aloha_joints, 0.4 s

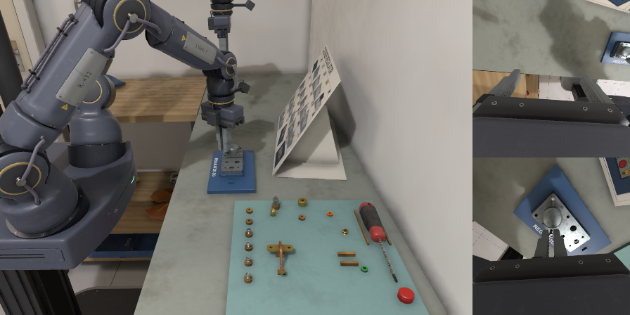R joints -39 55 4 82 -21 59 3, 429 118 916, 1 0 -100, 79 -61 0, 8. L joints 12 11 -5 80 -18 83 -16, 424 415 1102, 0 0 -100, 0 -100 0, 110. Torso joints 505. Base. Camera 498 -761 1350, -4 88 -47, 100 2 -4
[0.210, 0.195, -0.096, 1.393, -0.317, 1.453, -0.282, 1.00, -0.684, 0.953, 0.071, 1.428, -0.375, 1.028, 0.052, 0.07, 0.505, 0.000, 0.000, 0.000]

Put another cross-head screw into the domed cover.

[0.211, 0.195, -0.096, 1.392, -0.317, 1.453, -0.282, 1.00, -0.682, 0.956, 0.070, 1.436, -0.377, 1.017, 0.053, 0.00, 0.505, 0.000, 0.000, 0.000]
